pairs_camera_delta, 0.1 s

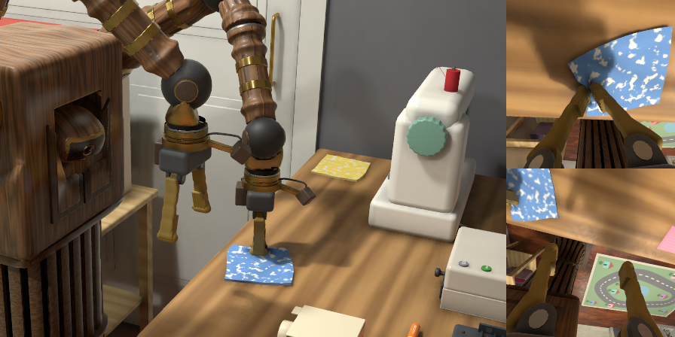R -103 76 1129, -4 93 36, -37 32 -87, 100. L 10 142 1355, -4 93 36, -6 36 -93, 3. Camera 636, 4 -93 -36

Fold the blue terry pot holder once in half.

R: position x=+1 y=+0 z=+0 | L: position x=-1 y=+5 z=-1 rotation rx=+0.3 ry=+0.0 rz=+0.2 grip=+1
